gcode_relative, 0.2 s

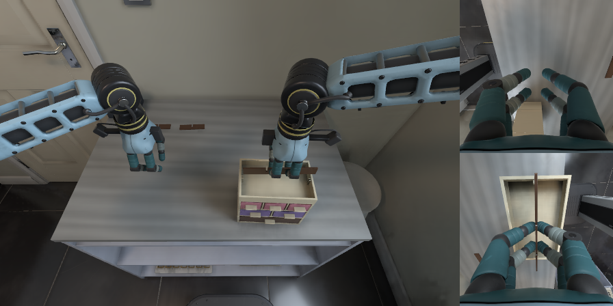R 403 -117 208, 0 -1 -100, -100 5 0, 0, tips 19 -7 130, 19 7 131, -19 7 131, -19 -7 131. L 446 195 178, 0 0 -100, 100 -5 0, 16, tips 19 16 131, 19 -16 131, -19 -16 131, -19 16 131. Base. Head 0 53. Camera 129 0 633, 60 0 -80, 0 -100 0

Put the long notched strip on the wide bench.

T1 G91 G1 X0.7 Y-5.3 Z15.3 A0.2 B-0.2 C0.0 S0.0
T2 G91 G1 X0.0 Y0.0 Z0.0 A0.0 B0.0 C0.0 S16.6
